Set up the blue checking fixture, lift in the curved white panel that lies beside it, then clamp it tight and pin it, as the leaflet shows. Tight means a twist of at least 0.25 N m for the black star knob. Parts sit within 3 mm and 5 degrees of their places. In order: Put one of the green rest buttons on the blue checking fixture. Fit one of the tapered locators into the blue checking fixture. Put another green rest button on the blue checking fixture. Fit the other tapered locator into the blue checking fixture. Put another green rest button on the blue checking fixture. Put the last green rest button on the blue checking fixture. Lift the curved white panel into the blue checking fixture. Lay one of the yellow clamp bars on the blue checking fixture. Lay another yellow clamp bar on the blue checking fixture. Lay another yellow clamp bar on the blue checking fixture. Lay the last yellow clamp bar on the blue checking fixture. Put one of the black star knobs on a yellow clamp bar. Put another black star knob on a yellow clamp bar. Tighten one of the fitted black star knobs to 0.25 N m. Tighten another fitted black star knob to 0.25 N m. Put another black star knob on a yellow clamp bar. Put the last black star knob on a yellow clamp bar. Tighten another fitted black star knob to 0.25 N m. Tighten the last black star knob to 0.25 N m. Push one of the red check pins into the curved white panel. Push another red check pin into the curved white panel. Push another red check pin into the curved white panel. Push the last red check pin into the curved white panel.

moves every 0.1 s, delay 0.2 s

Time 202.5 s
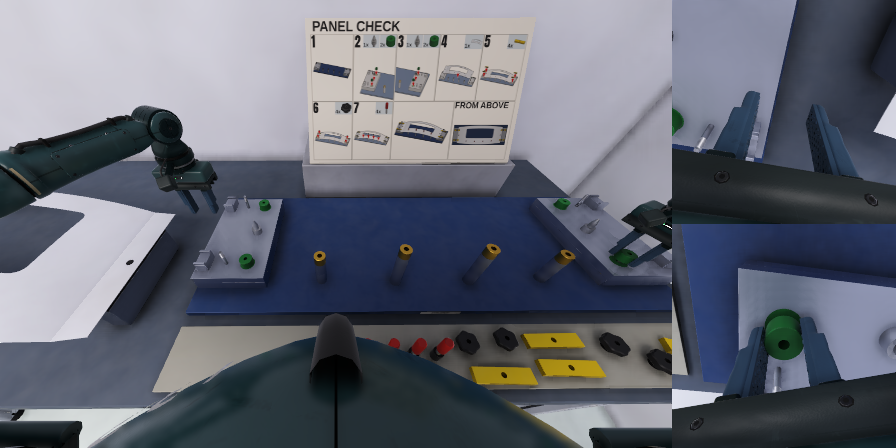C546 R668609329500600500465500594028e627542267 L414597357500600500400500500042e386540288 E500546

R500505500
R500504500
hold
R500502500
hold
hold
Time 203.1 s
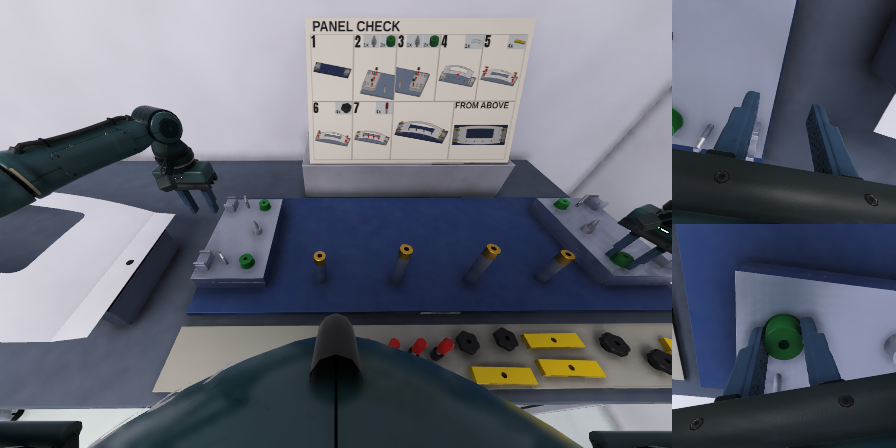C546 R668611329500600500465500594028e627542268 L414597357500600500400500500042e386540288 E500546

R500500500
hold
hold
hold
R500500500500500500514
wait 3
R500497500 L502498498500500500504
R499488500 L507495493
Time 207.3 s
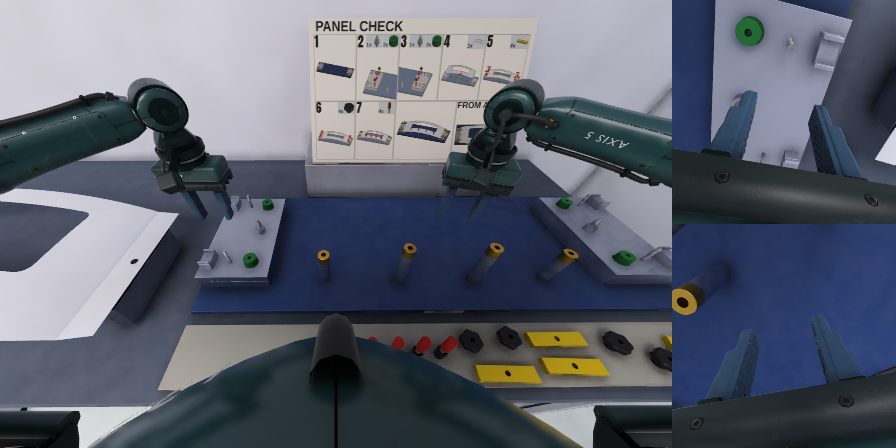C546 R563582337500600500404500530046e616532284 L435582336500600500400500499046e382535284 E500546

B496514500
B495515501
B494516501
B494518500
B494520500
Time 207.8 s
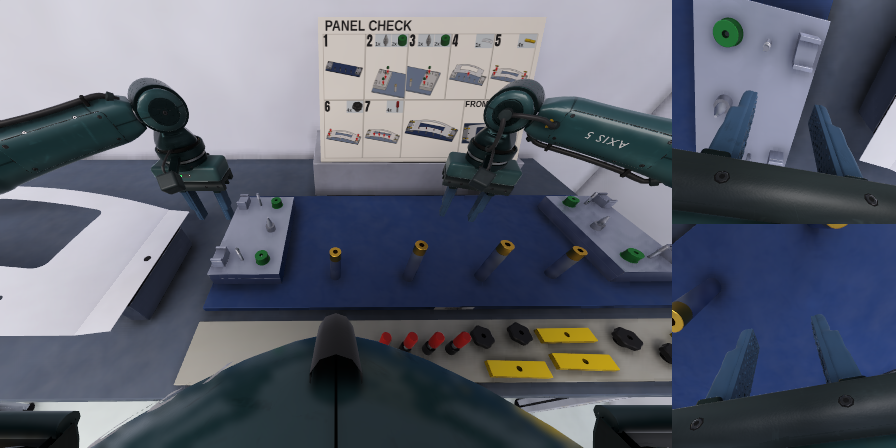C546 R563582337500600500404500530046e616532284 L435582336500600500400500499046e382535283 E500546

B493522500
B493523500
B492524500
B492525501
B491527501
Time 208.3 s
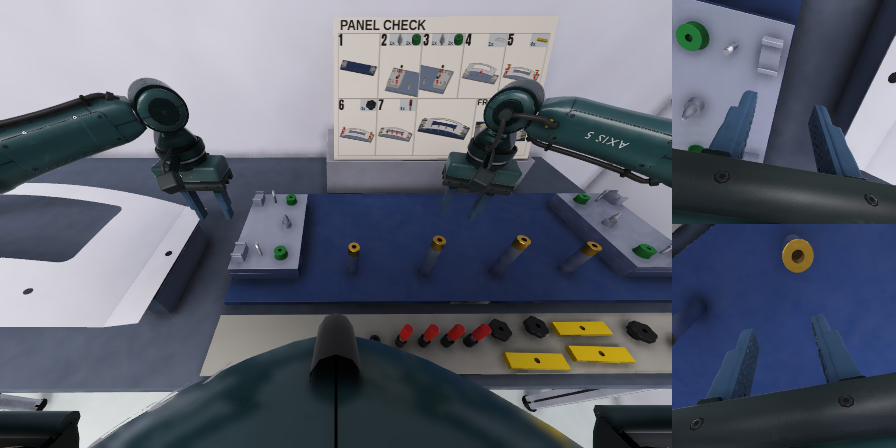C546 R563582337500600500404500530046e617532284 L435582336500600500400500499046e383535284 E500546

B491528500
B491529500
B491530501
B490531501
B489532500
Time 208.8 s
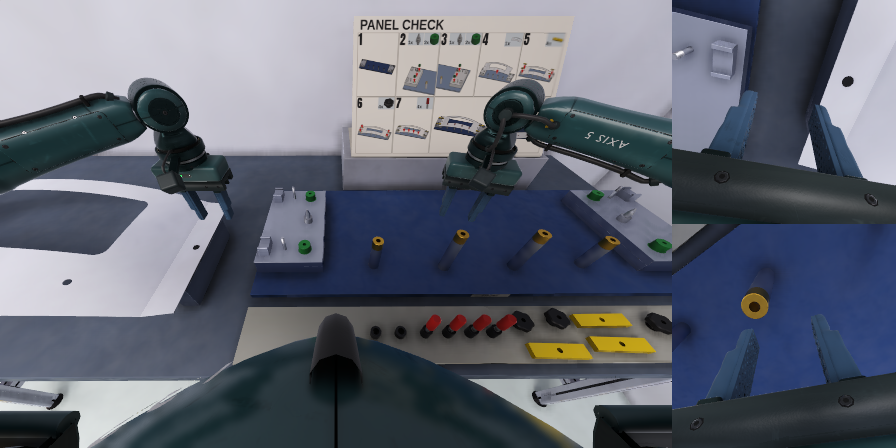C546 R563582337500600500404500530046e615532284 L435582336500600500400500499046e381535283 E500546

B489533500
B489535501
B489536501
B488537500
B488537500
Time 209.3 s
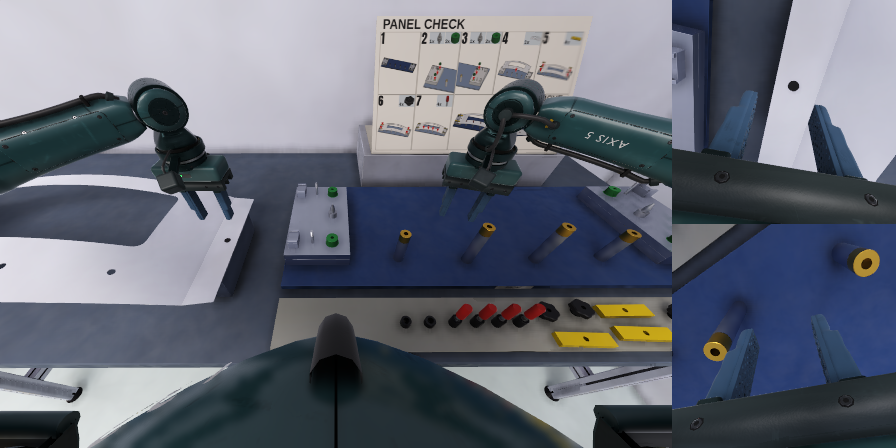C546 R563582337500600500404500530046e615532283 L435582336500600500400500499046e381535283 E500546

B488538501
B487538501
B487539500
B487540500
B487540501
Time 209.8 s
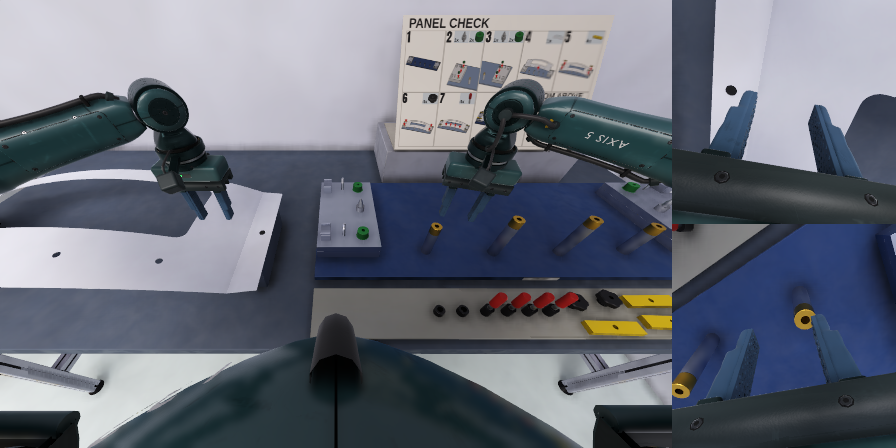C546 R563582337500600500404500530046e617532284 L435582336500600500400500499046e383535284 E500546

B487541501
B487541501
B487542500
B486542500
B486542501
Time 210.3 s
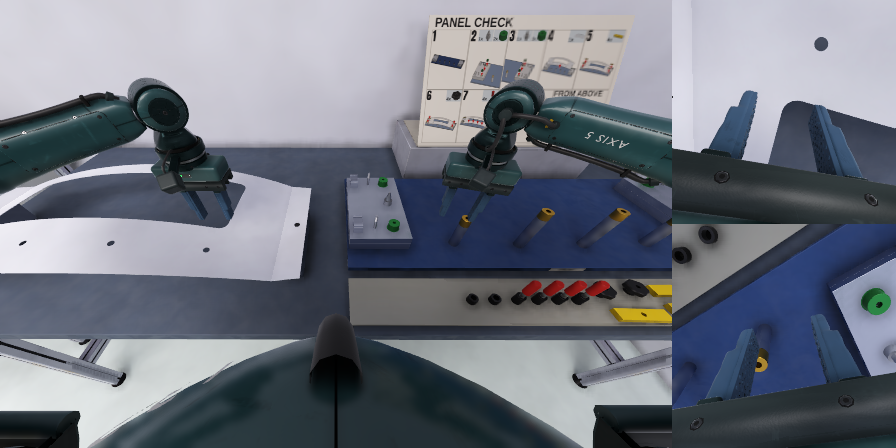C546 R563582337500600500404500530046e615532283 L435582336500600500400500499046e381535283 E500546

B486542501
B487542501
B487542500
B486542500
B486542501
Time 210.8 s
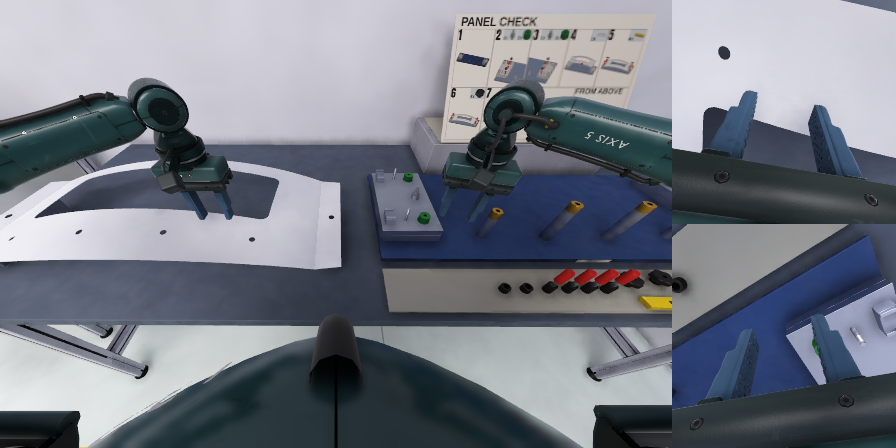C546 R563582337500600500404500530046e617532284 L435582336500600500400500499046e383535284 E500546

B486543501
B487542501
B487542500
B487541501
B486541501
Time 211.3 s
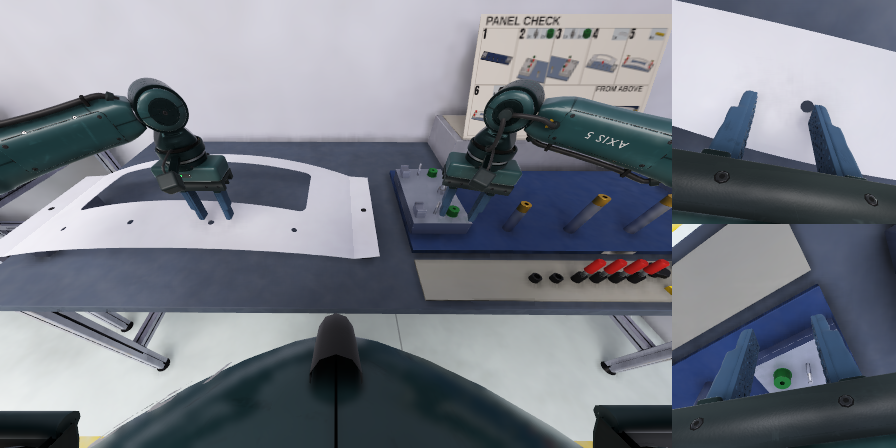C546 R563582337500600500404500530046e615532283 L435582336500600500400500499046e381535283 E500546

B486541501
B487540500
B488539500
B488539500
B488538501
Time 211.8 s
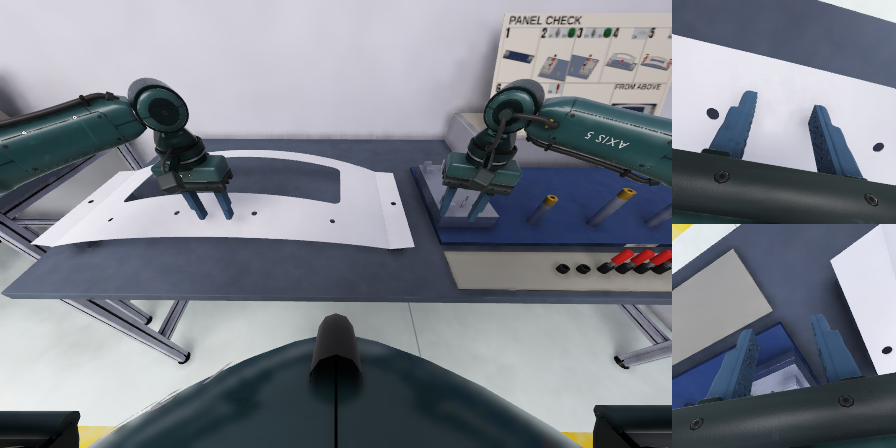C546 R563582337500600500404500530046e617532284 L435582336500600500400500499046e383535284 E500546

B488538501
B488537501
B488536500
B488534500
B489533500
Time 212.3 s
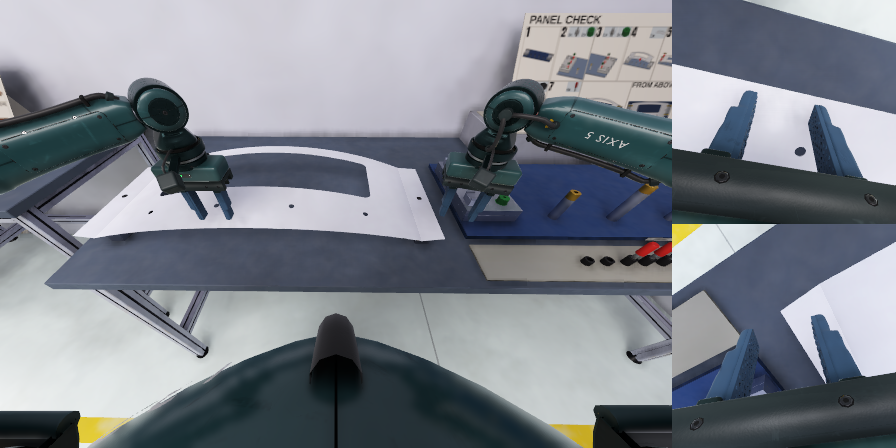C546 R563582337500600500404500530046e617532284 L435582336500600500400500499046e383535284 E500546

B490533501
B490532501
B490531501
B490529500
B491528500
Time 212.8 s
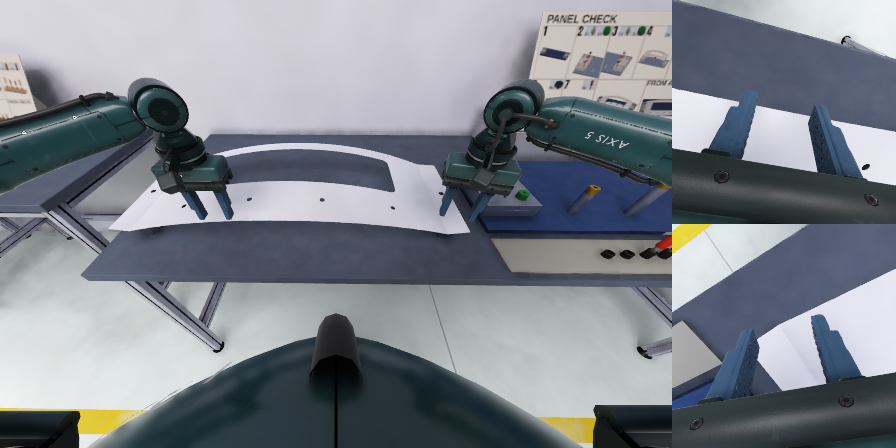C546 R563582337500600500404500530046e615532283 L435582336500600500400500499046e381535283 E500546

B491527500
B492526501
B492525500
B493524500
B493522500
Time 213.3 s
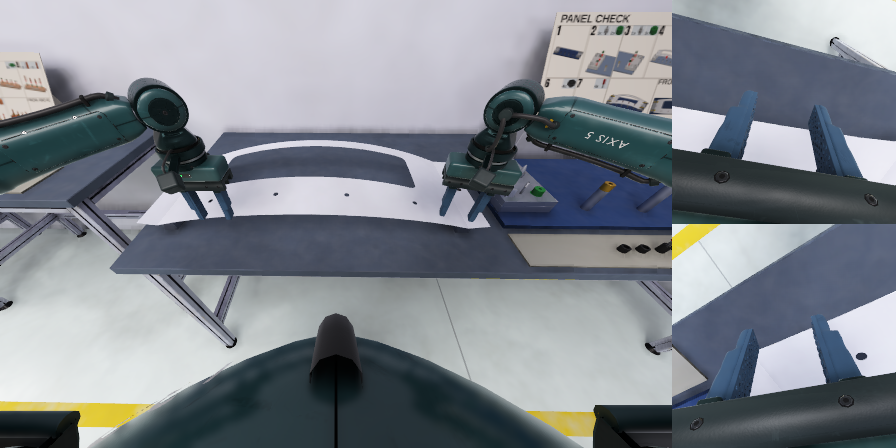C546 R563582337500600500404500530046e616532284 L435582336500600500400500499046e381535284 E500546

B493520501
B494518501
B495517500
B495516500
B495515500
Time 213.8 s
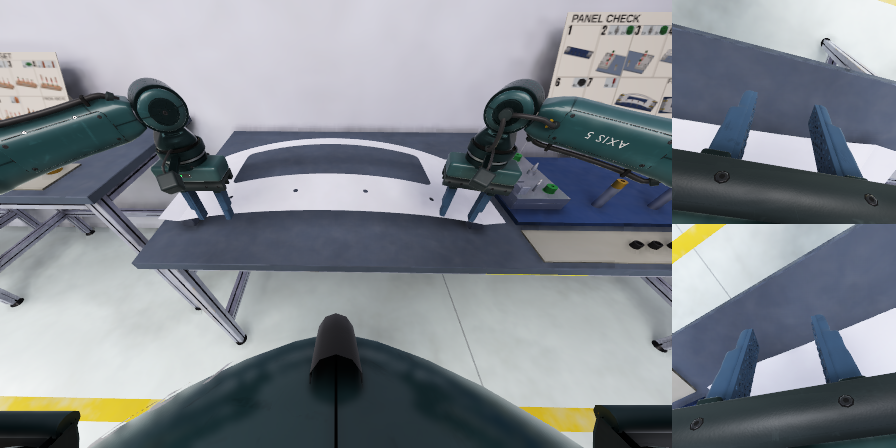C546 R563582337500600500404500530046e616532284 L435582336500600500400500499046e382535284 E500546

B496513500
B496511500
B497509500
B497508500
B498507500
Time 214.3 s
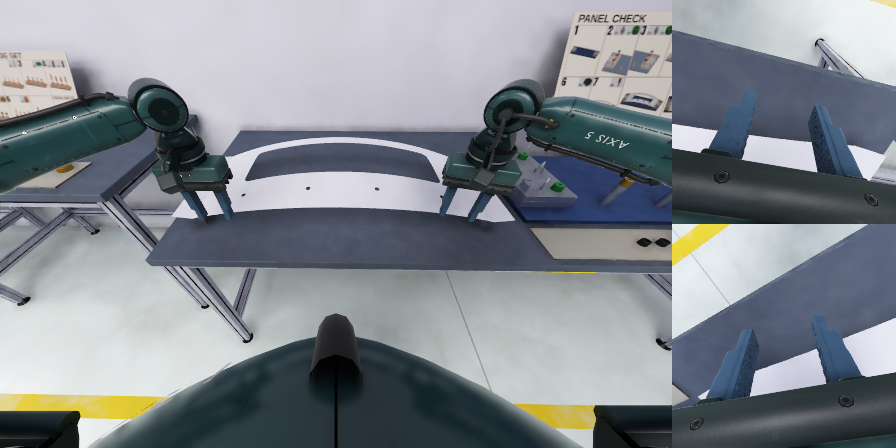C546 R563582337500600500404500530046e617532284 L435582336500600500400500499046e383535284 E500546

B498505500
B499503500
hold
hold
R498500502501501501500 L500500501501501500500
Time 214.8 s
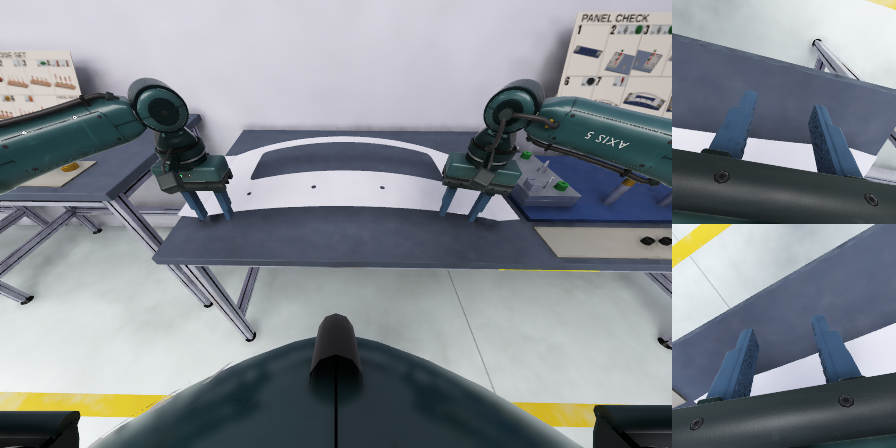C546 R563582337500600500404500530046e617532284 L435582336500600500400500499046e383535284 E500546

R488499510505508506500 L500501502505503503500
R476497520509517514500 L500502504510507507500
R463492531513526523500 L500504508517513512500
R455484539515532530500 L501505511524519515500
R452475542514534536500 L501505512528521517500
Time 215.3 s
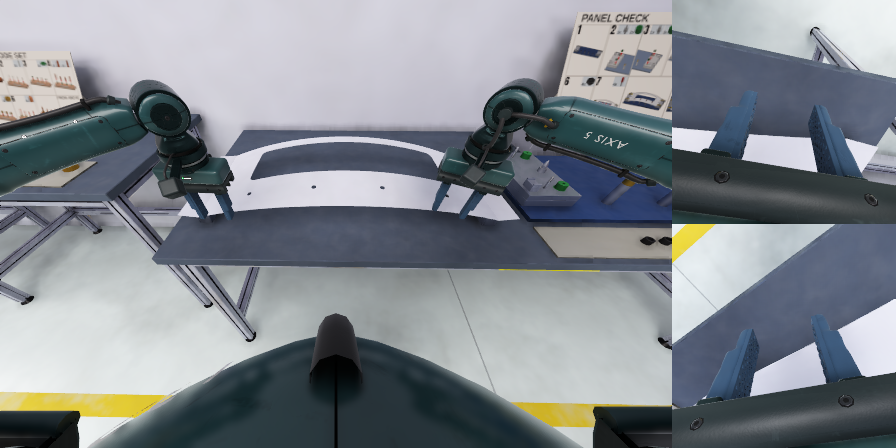C546 R558581341491599507409488540046e617533284 L435582337495600507400495504046e383535284 E500546

R454467540511533539500 L502504512529521518500
R459458537507530542500 L503503513529522519500
R463451533505527545500e500507499 L503502512529522519500
R468445528503523547500e501503498 L503501511530522519500e493510490
R474441523501519548500 L505500510530522518500
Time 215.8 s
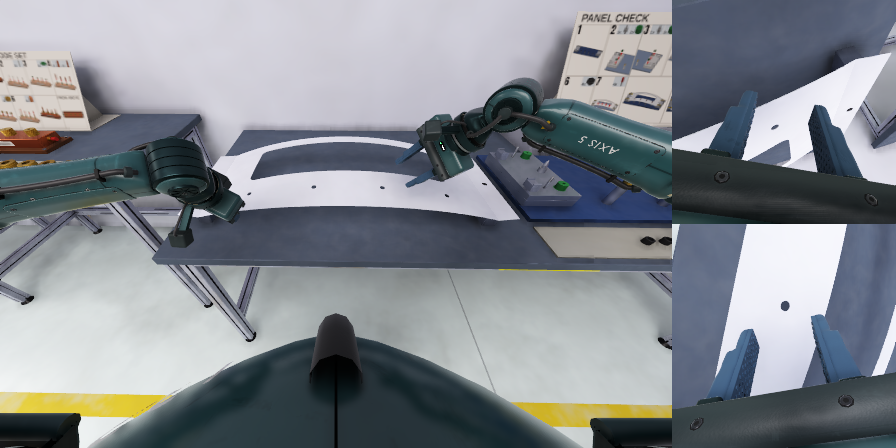C546 R534567361448574543469437572046e616539285 L436584343478580557414457528046e380537281 E500546

R480436518498515551500 L506499509530522518500
R486433513498510552500 L506500508529522518500
R494426505502504552500 L507499507530522518500
R500422498506500550500e494526501 L508501505529521518500
R506432493505496544500e486541505 L508509504525518516500
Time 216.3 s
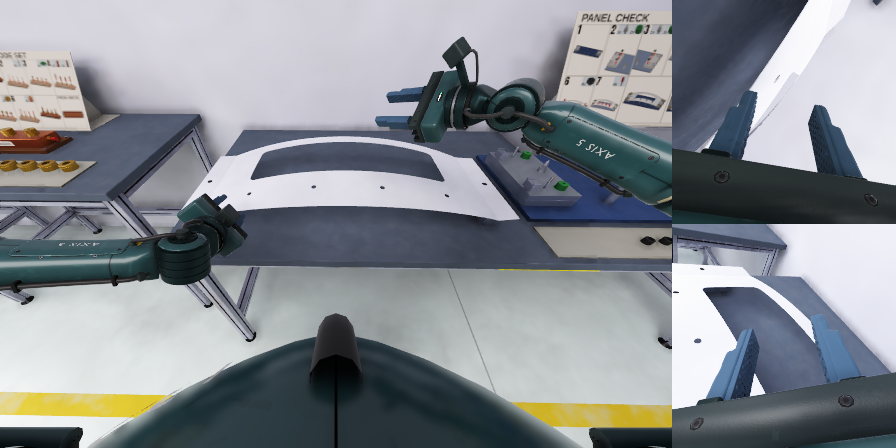C546 R521532372424509564554454571046e616545285 L439585348493527596451415520046e376546273 E500546

R509445490503494538500 L509517505521516513500
R514467492500495531500 L509523505517513510500e508515509
R514493492497498521500 L506522502513510508500e510513511
R516520491492500517500 L504517500508506505500
R521538487487501520500e512525471 L502508500503503502500
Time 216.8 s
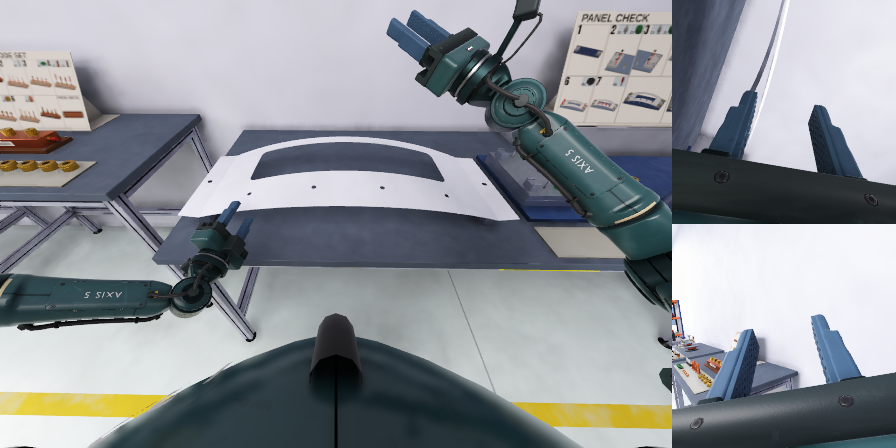C546 R526504368432456559567496574046e608565286 L444593350520490597476403495046e378554274 E500546

R525550485483501525500e507538463 L501501500501501501500
R528555484482502527500e501543458
R528555484482502528500e497541455
R528556484482502528500e494538454
R528556484482501528500e492534453
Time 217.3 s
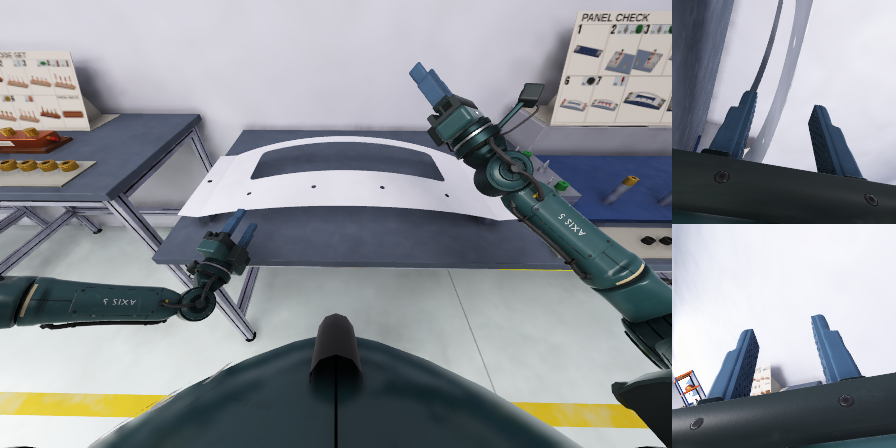C546 R537524362451451572563537569046e612578271 L444596350525486596480402491046e379555275 E500546

R528558484482501528500e491529451
R528557483482502527500e490523452
R528558483482502527500e489519452
R527559484482502528500e489514455
R526560485481502528500e489510458
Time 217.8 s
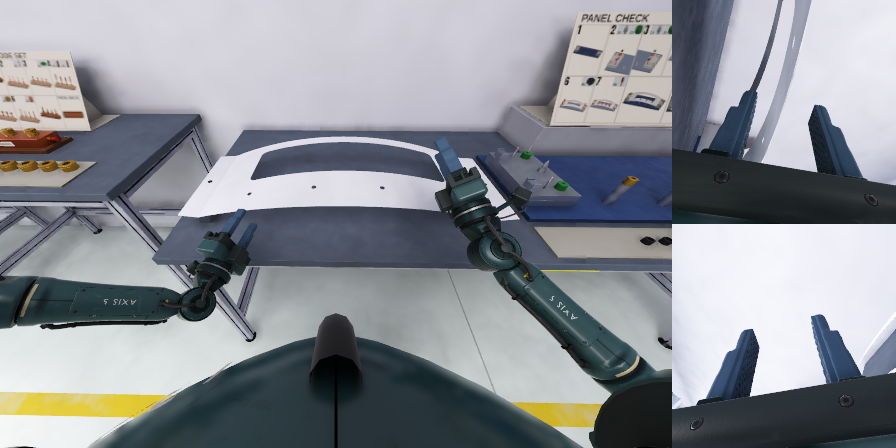C546 R554557353479461590530585544046e608596241 L444596350525486596480402491046e379555275 E500546

R521559487483502525500e487509464
R514556491486501521500
R508548495489501516500
R504536498492501511500
R501522499495501507500
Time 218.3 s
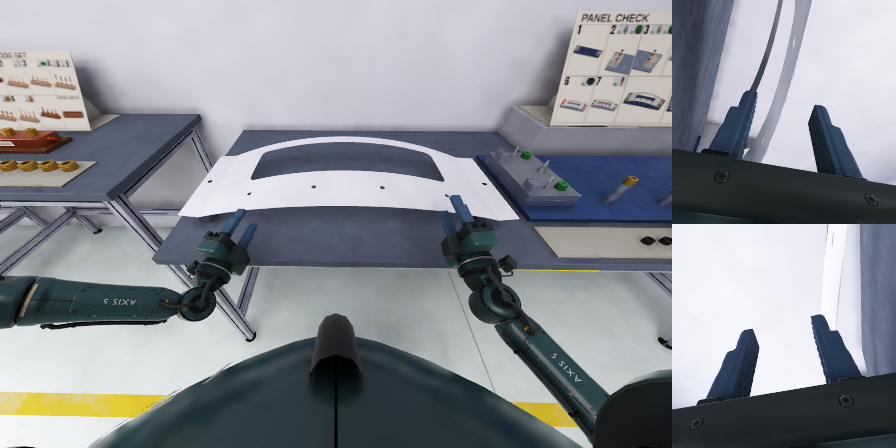C546 R565587347493483598488598516046e600601224 L444596350525486596480402491046e379555275 E500546

R500510500
hold
hold
R500500500
R500499504500500499490 L500500504500500500490
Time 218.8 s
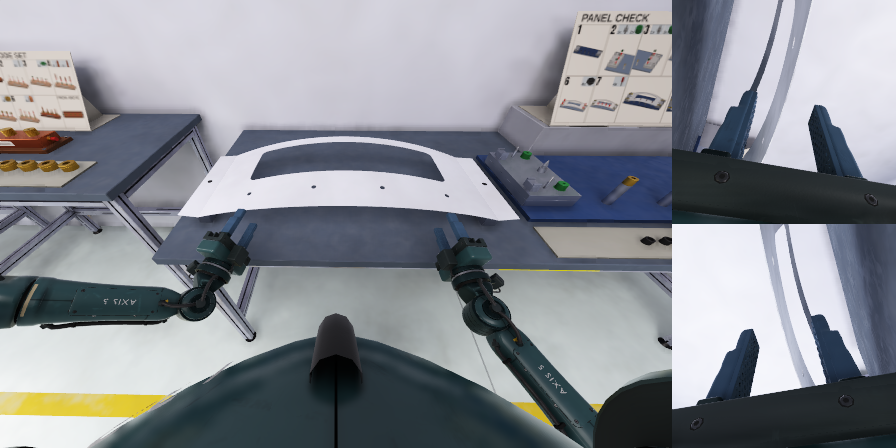C546 R565595346495489599480597510046e597602223 L444596350524486596480402491046e379555275 E500546

R500499512500499499500 L502499512
R499498521 L505497521
R498497529 L507495528
R499496534 L508495532
R499496535 L509495534e515499519
R498496532 L508496531e514497518
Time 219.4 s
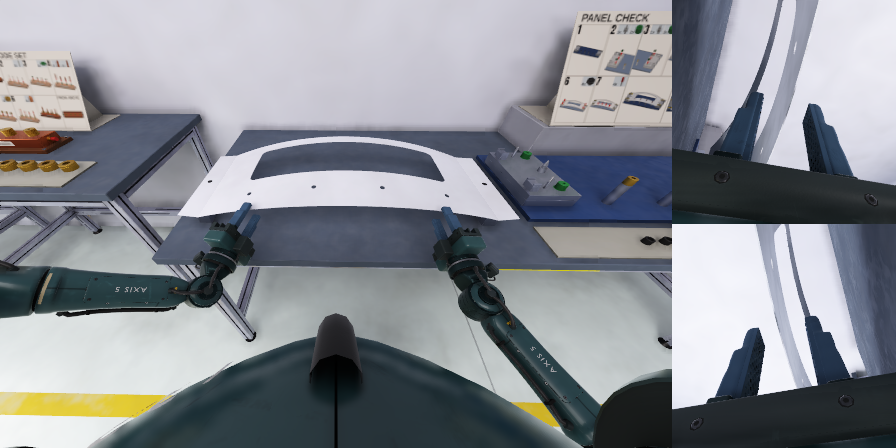C546 R565593356494489599481598510036e598603235 L446595360524486596480403491036e383555280 E500546

R498497526 L507496526
R499498520 L505497519
R500498514 L503497513
R500499510 L502499509
R499499508 L502499508
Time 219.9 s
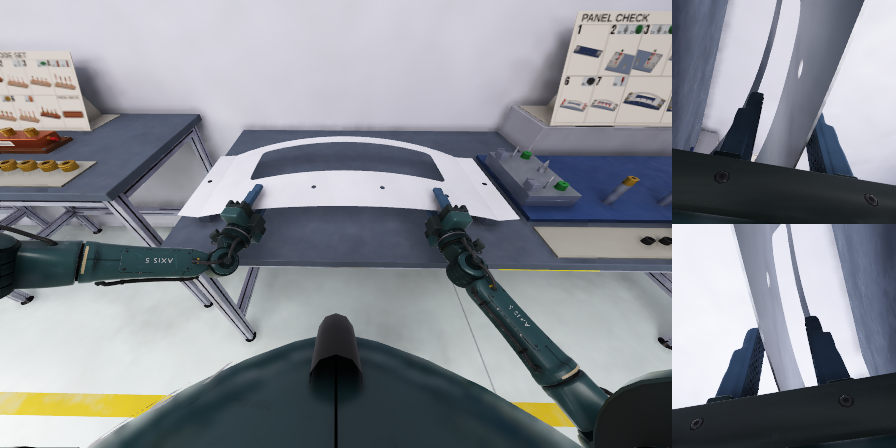C546 R564592371494489599481598510036e596603247 L450593374525486596480403491036e388555287 E500546

R500500506 L502499506
R500500503 L501499505500500499500
hold
hold
R500500500500500500464 L501499501500500500464
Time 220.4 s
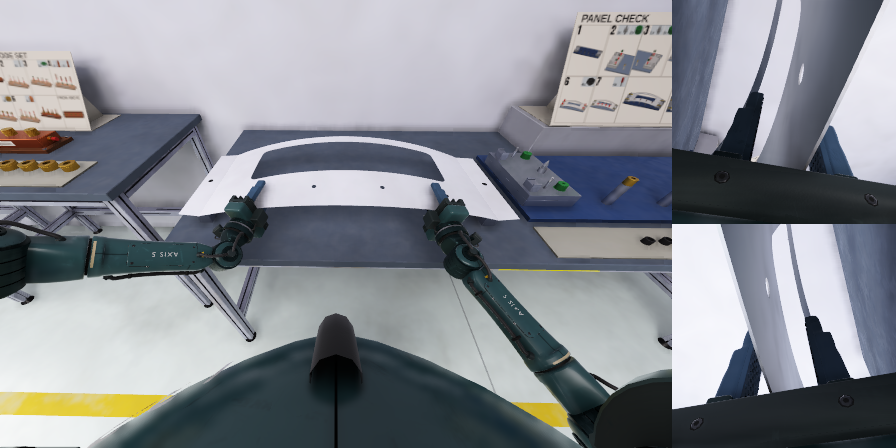C546 R564591374494489599481598510036e595603250 L450592376524486596479403491036e389555288 E500546

hold
hold
hold
hold
hold
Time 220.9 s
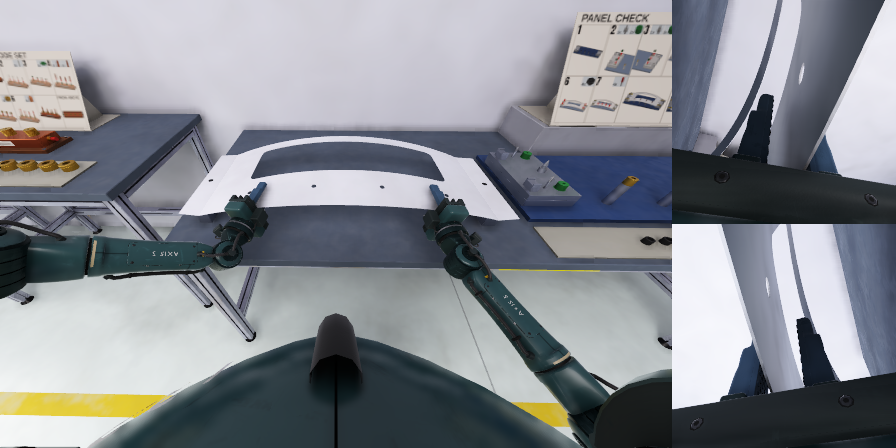C546 R564591374494489599481598510014e596603250 L450592376524486596479403491010e389555288 E500546

L502501501
hold
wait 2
R500500501500500499500 L500500501501500499500
R500498500501500499500 L499498500
R500496500502499499500 L499496500502500500500
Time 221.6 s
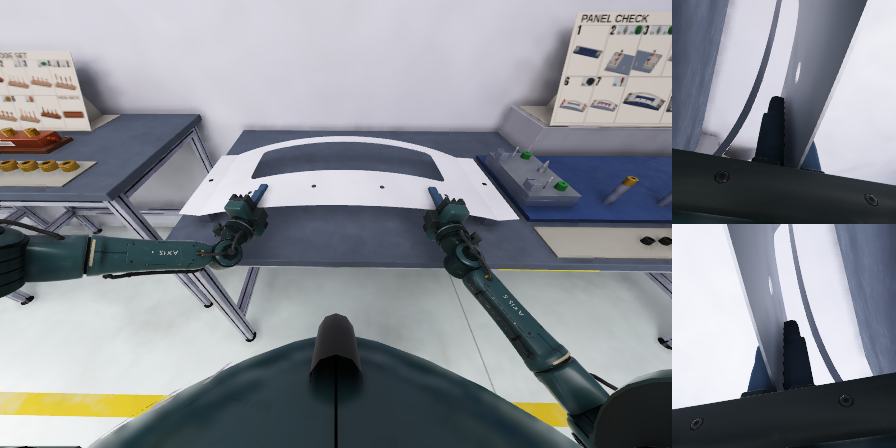C546 R564591374494489599480597510003e595603250 L450592377524487596480402492003e389555288 E500546

R500495500503499499500 L499495500503500500500
R500493500504499499500 L499493500504500499500
R500489500 L499489500
R500479500505500499500 L499480500505500499500
R500467500 L499468500e495486499
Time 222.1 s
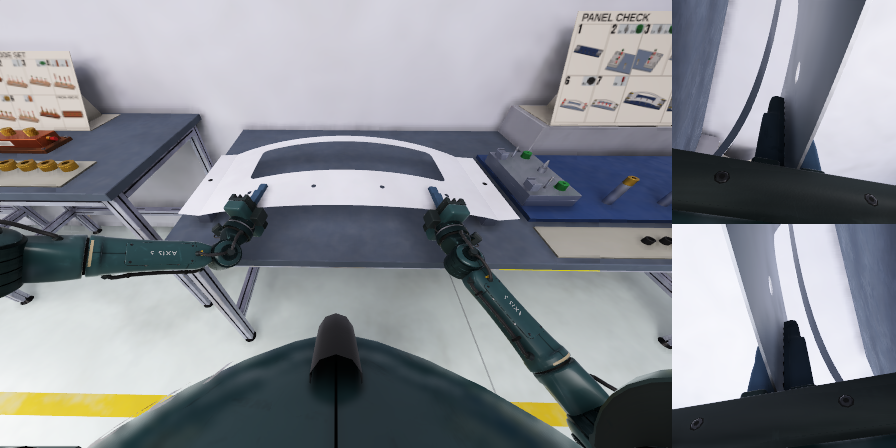C546 R564590373494488599480597510003e595603249 L450592376524487596481402492003e389554287 E500546

R500455500 L499457500506500499500
R500446500 L500449500
R500446500 L499451500
R500451500 L499456500
R500462500 L499468499
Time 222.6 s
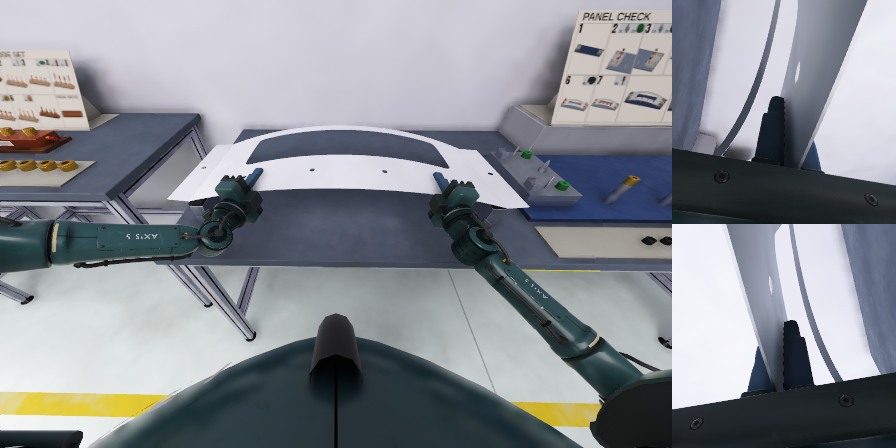C546 R563576373494491599479597507003e607593255 L450575376524489597482402494003e384545284 E500546

R501473499e501497503 L500478499
R500482499e498502500 L500486499
Re496505499
hold
hold
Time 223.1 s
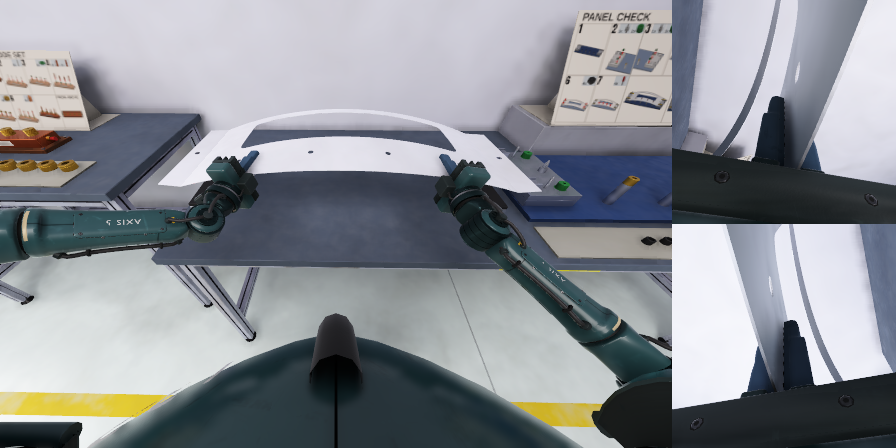C546 R563568373494490599479597509003e609589258 L450568376524488596481402492003e382543283 E500546

hold
hold
B500498500
B500497500
B500495500
B500494500
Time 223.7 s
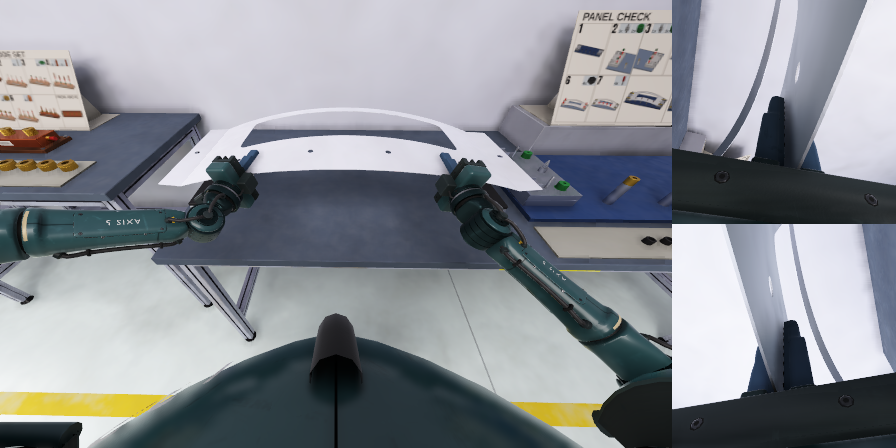C546 R563567373494489599480597509003e610588259 L450568376523487596481402492003e383543283 E500546

R500493498 B501493500
B501492500
B501490500
B500489500
B500488500
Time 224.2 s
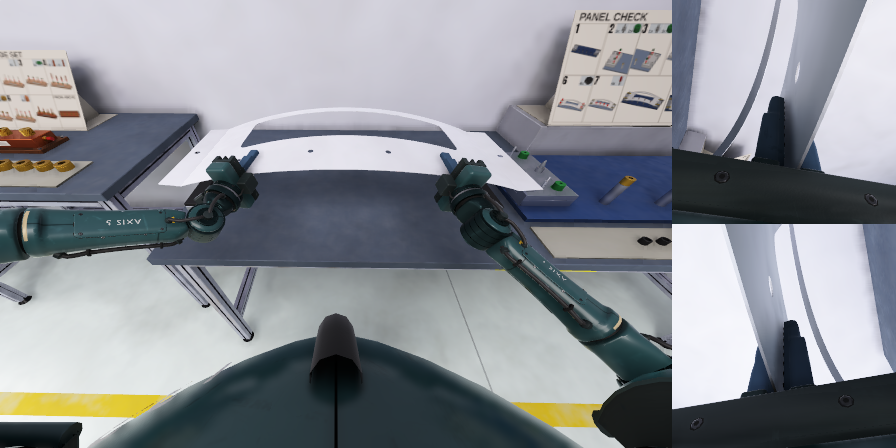C546 R563567373494489599480597509003e610588258 L450568376524487596481402492003e383543283 E500546

B501486500
B501485500
B501484500
B501483500
L499494498 B501481500
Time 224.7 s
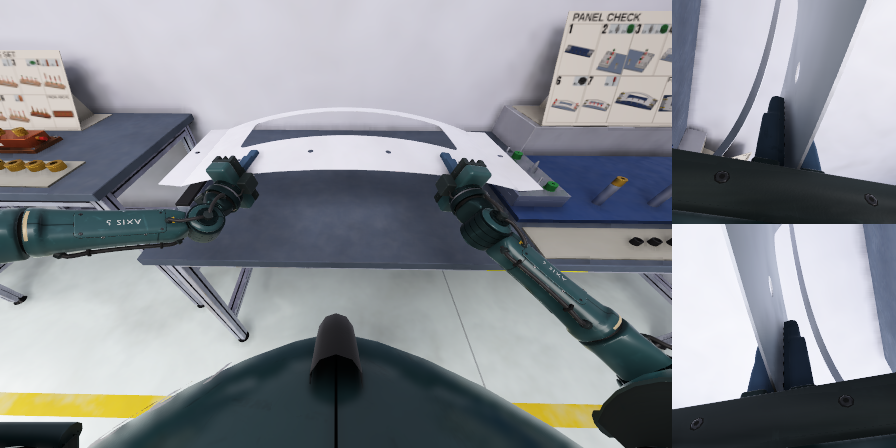C546 R563567373494489599480597509003e610588258 L450568376524487596481402492003e383543283 E500546

B501480500
B501479501
B502478501
B502477500
B502476500
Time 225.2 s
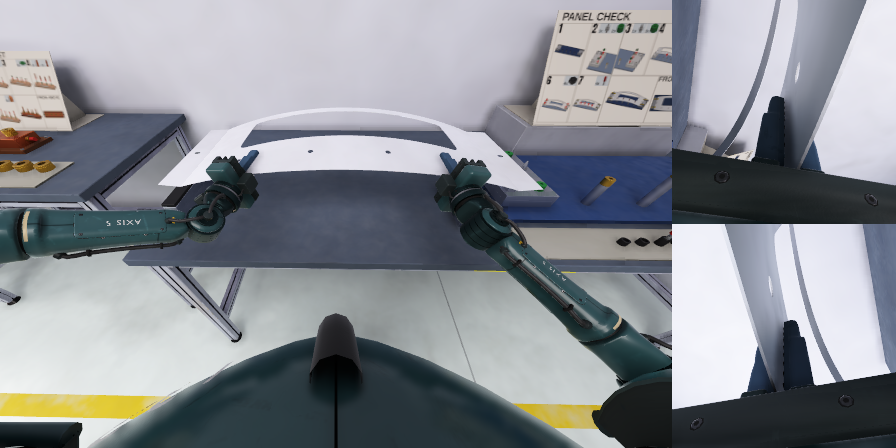C546 R563567373494489599480597509003e611588259 L450568376523487596481402492003e384543283 E500546

B501475500
B501474500
B501473500
B502471500
B502470500
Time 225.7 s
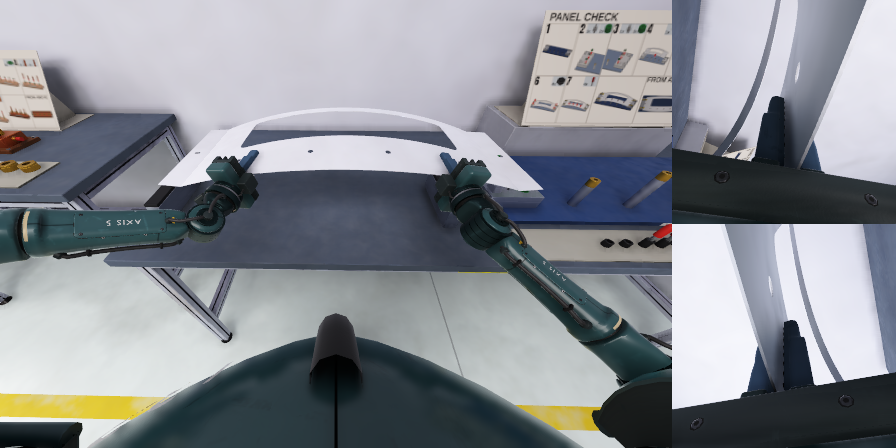C546 R563567373494489599480597509003e611588259 L450568376524487596481402492003e384543283 E500546

B502469500
B502469501
B502468501
B502467500
B502466500
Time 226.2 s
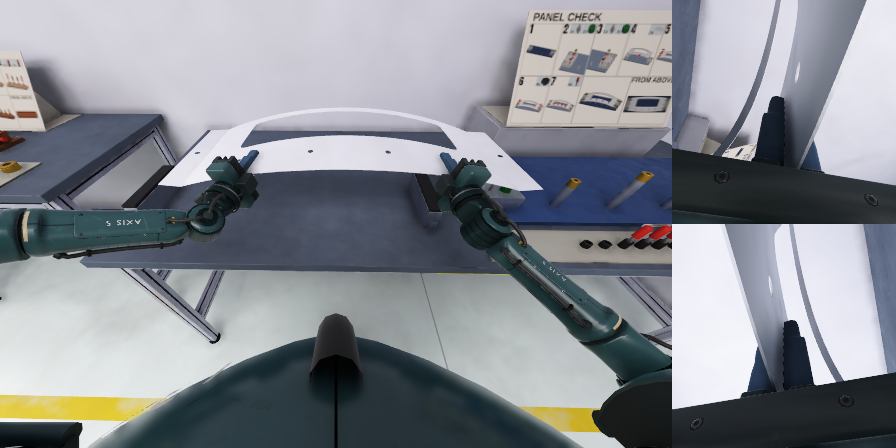C546 R563567373494489599480597509003e611588259 L450568376524487596481402492003e384543283 E500546

B502465500
B502465500
B502464500
B502463500
B502462501
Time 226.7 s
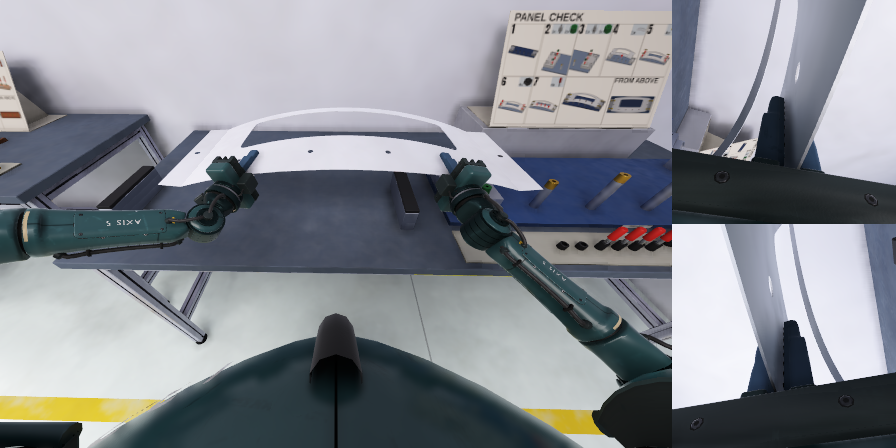C546 R563567373494489599480597509003e611588259 L450568376524487596481402492003e384543283 E500546

B503462501
B503462500
B502461500
B502460500
B502460500
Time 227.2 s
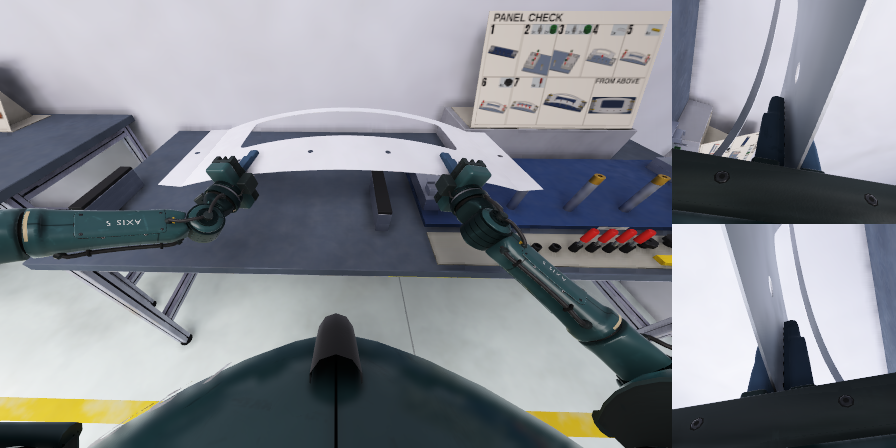C546 R563567373494489599480597509003e610588258 L450568376523487596481402492003e383543283 E500546

B503460500
B503459501
B503458501
B502458500
B502458500
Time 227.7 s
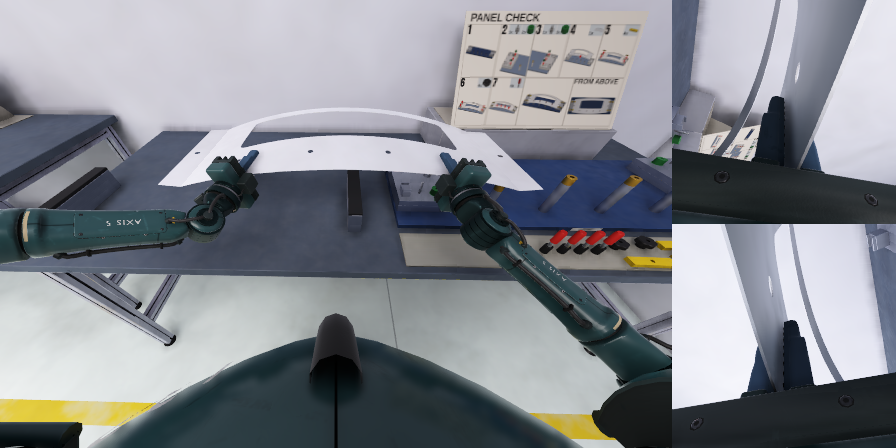C546 R563567373494489599480597509003e610588258 L450568376524487596481402492003e383543283 E500546

B502458500
B503458500
B503457500
B503457501
B502457501
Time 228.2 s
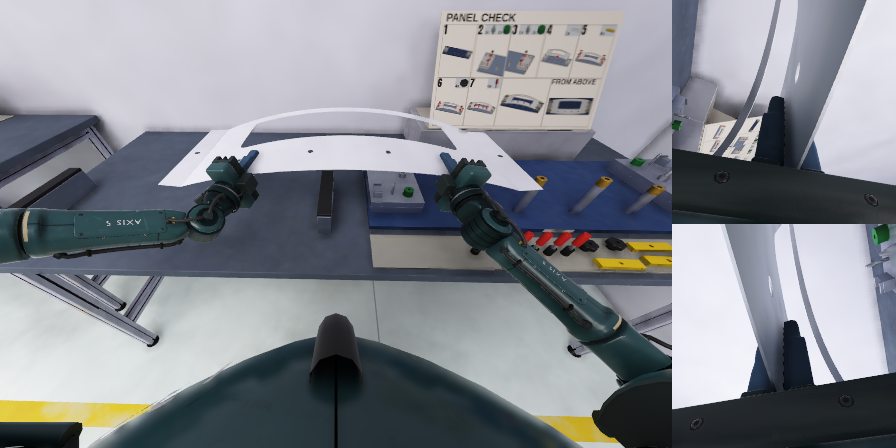C546 R563567373494489599480597509003e610588259 L450568376524487596481402492003e383543283 E500546

B502458500
B502458500
B503458500
B503457500
B503457500
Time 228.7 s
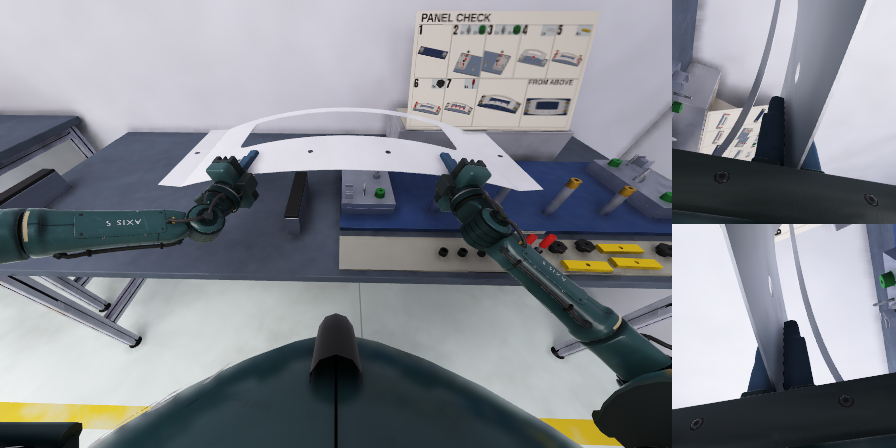C546 R563567373494489599480597509003e609588259 L450568376524487596481402492003e382543283 E500546

B502458501
B502458501
B502459500
B503459500
B503459500
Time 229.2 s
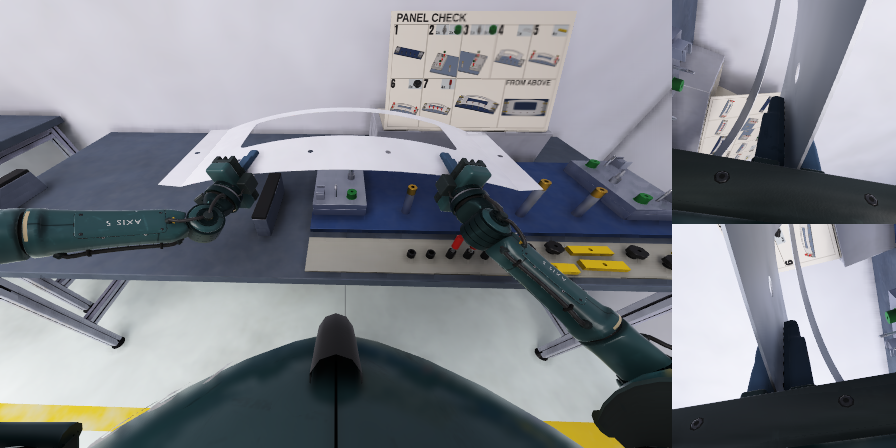C546 R563567373494489599480597509003e610588259 L450568376524487596481402492003e383543283 E500546

B503459500
B502460500
B502460501
B502461501
B502462500
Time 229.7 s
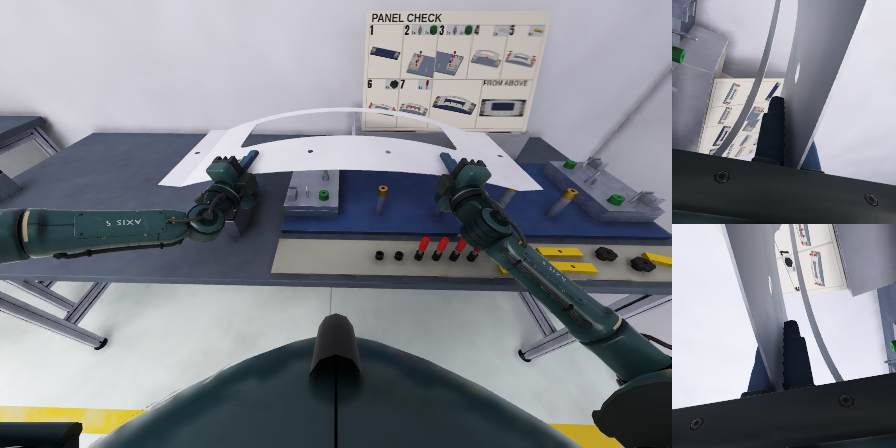C546 R563567373494489599480597509003e609588258 L450568376524487596481402492003e382543283 E500546

B502462500
B503462500
B503463500
B502464500
B502465500
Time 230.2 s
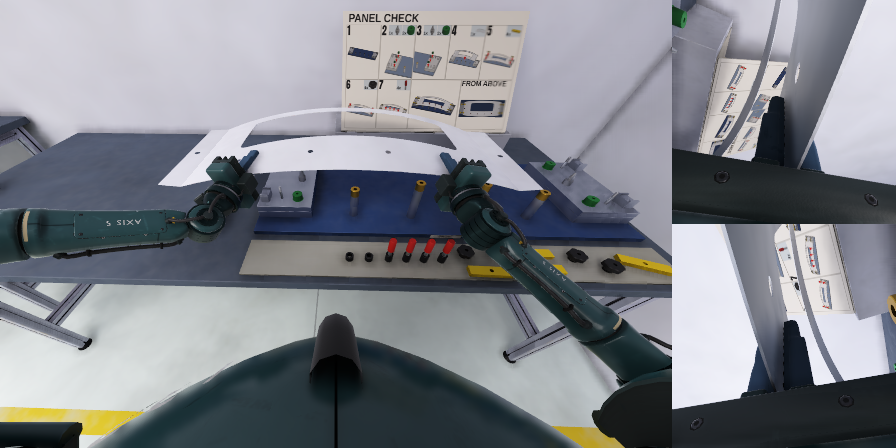C546 R563567373494489599480597509003e611588259 L450568376524487596481402492003e384543283 E500546

B502465501
B502466501
B502467500
B502468500
B502469500
